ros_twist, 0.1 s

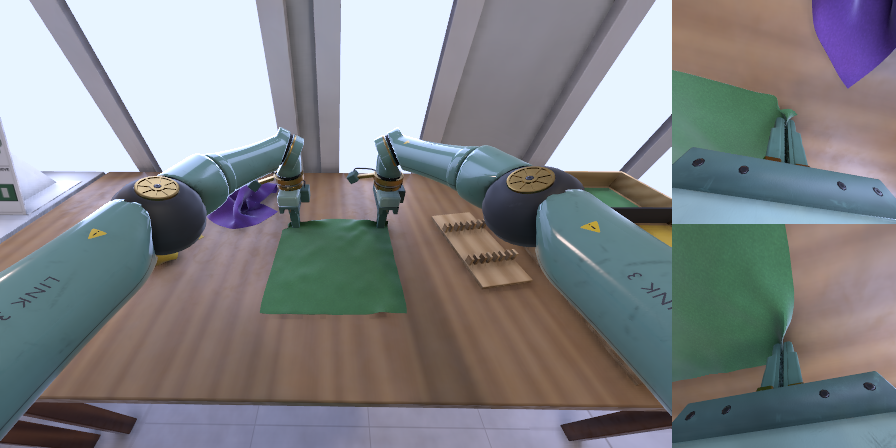R 699 -124 13, -2 0 -100, 100 0 -2, 2. L 701 112 13, -2 0 -100, 100 0 -2, 2. Base. Head 0 42. Camera 227 0 433, 74 0 -67, 0 -100 0

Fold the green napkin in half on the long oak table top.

right_twist: {linear: {x: -0.033, y: -0.005, z: 0.075}, angular: {x: -0.01, y: -0.12, z: 0.00}}
right_gripper: {position: 0.005}
left_twist: {linear: {x: -0.037, y: 0.009, z: 0.067}, angular: {x: 0.00, y: -0.13, z: 0.00}}
left_gripper: {position: 0.005}
cmd_vel: {linear: {x: 0.000, y: 0.000}, angular: {z: 0.00}}
head: {pan: 0.00, tilt: 0.00}
